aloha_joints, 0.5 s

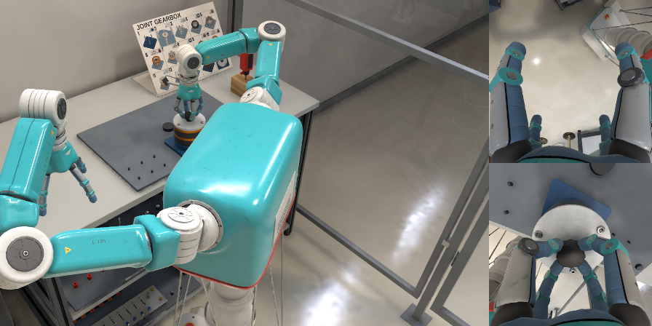R joints 58 101 -50 133 -77 84 5, 316 -380 998, 0 1 -100, -73 -69 0, 29, tips 0 -21 123, 22 0 122, 0 22 122, -21 0 123. L joints 96 76 -46 117 -55 114 -16, 322 270 1201, 0 0 -100, 0 -100 0, 126, tips 0 73 123, 73 0 123, 0 -73 123, -73 0 123. Torso joints 435. Base. Camera -266 888 1947, 21 -74 -64, -94 -33 6
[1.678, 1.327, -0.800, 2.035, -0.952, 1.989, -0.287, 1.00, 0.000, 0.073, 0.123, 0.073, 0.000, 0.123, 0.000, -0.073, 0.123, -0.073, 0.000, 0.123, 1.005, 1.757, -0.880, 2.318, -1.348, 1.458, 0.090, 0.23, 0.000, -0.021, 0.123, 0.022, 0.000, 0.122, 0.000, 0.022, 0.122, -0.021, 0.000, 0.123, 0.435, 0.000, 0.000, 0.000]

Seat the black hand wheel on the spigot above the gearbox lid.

[1.678, 1.327, -0.800, 2.034, -0.952, 1.989, -0.288, 1.00, 0.000, 0.073, 0.123, 0.073, 0.000, 0.123, 0.000, -0.073, 0.123, -0.073, 0.000, 0.123, 1.000, 1.753, -0.884, 2.320, -1.355, 1.453, 0.093, 0.28, 0.000, -0.025, 0.123, 0.025, 0.000, 0.123, 0.000, 0.025, 0.123, -0.025, 0.000, 0.123, 0.435, 0.000, 0.000, 0.000]
